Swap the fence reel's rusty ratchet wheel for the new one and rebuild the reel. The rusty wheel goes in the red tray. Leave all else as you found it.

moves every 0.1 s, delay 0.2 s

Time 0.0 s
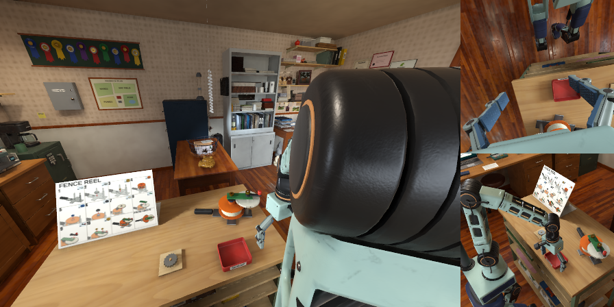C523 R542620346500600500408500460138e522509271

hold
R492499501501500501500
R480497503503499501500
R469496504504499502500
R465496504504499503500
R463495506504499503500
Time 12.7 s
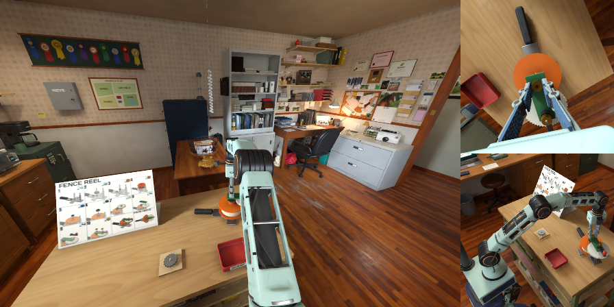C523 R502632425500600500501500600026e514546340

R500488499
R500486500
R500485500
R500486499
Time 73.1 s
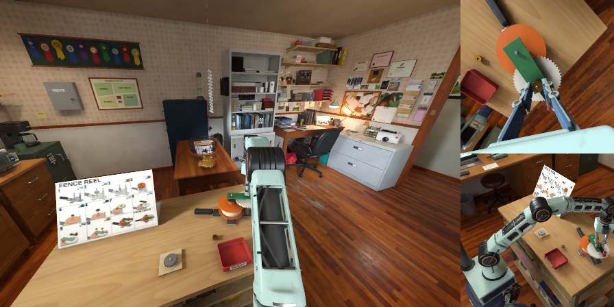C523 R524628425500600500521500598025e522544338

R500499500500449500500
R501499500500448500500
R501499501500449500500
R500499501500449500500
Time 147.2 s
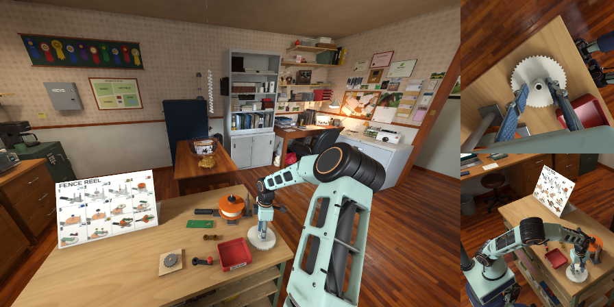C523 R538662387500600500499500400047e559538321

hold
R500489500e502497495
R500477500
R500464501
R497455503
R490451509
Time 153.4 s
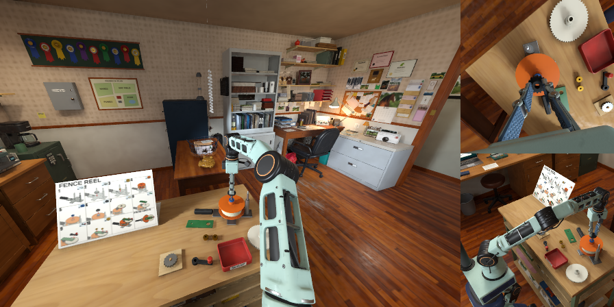C523 R502625426500600500499500400025e531551343

R500499500
hold
hold
R493497494e502496498
R484495487e502490493
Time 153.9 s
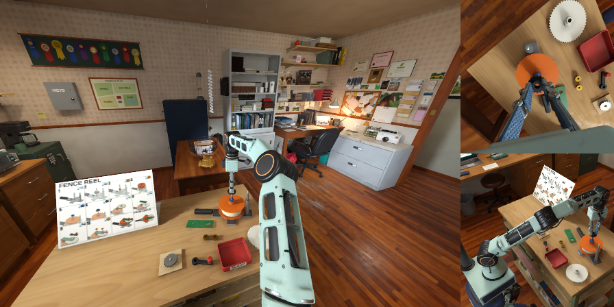C523 R502624426500600500499500400025e531551342

R476497477
R470501470
R466504466
R465506465
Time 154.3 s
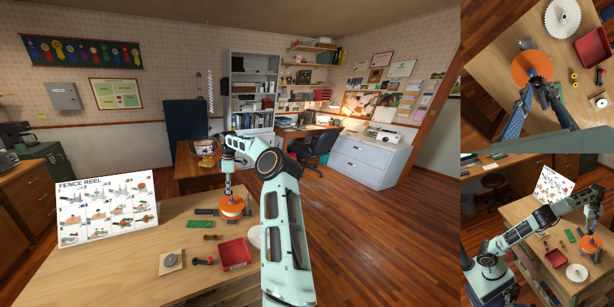C523 R494623418500600501499501400025e531544338

R464508464
R465508464
R467510466e493490492
R469513469e493494495
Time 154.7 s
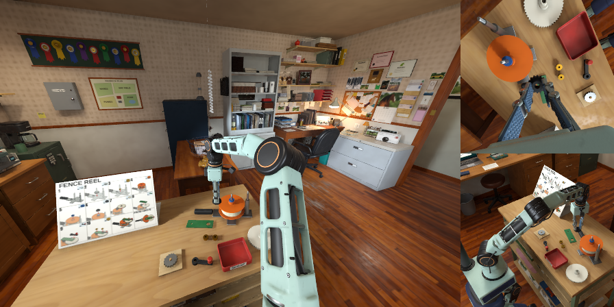C523 R481625405500600501499501400025e528538333

R473516474
R475520477
R477528480
R479536483
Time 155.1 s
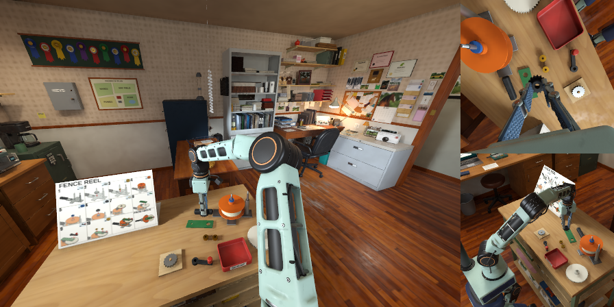C523 R468631392500600500499500400025e525535330

R483541488
R488544493
R494539497
R499532499e498514512
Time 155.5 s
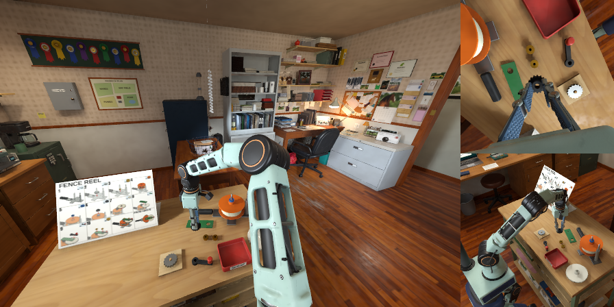C523 R459646384500600500499500400025e519538333

R500523499
R500516499
R500507500
R500502500
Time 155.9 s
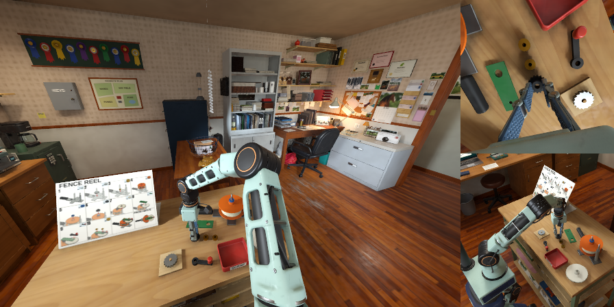C523 R457661383500600500499500400025e517544338

hold
hold
R499501500500500500519
hold
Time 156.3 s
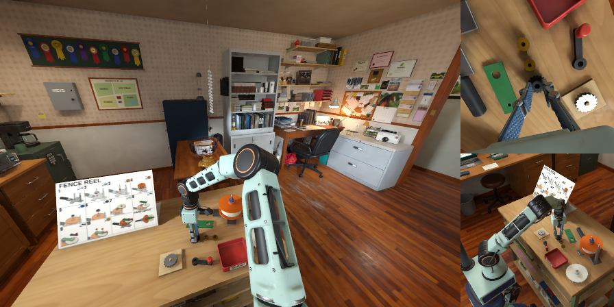C523 R457662383500600500499500400025e517545339

hold
hold
hold
hold
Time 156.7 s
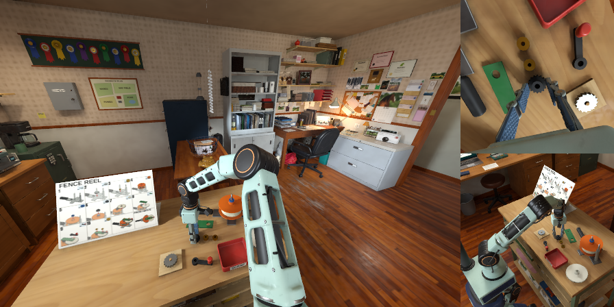C523 R457663383500600500499500400044e516545339

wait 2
R500490500
R500477500
R501465501
R504457503
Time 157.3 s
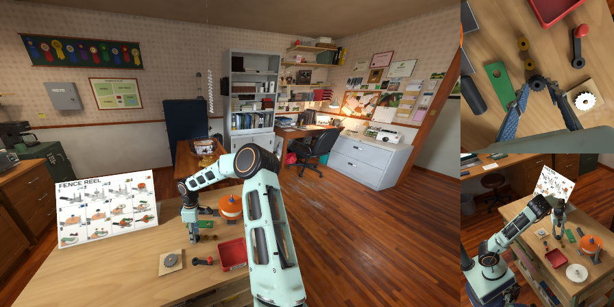C523 R457660383500600500499500400044e517544338

R511453509
R519455514e514489489
R523462519e515495494
R524472522499500500504
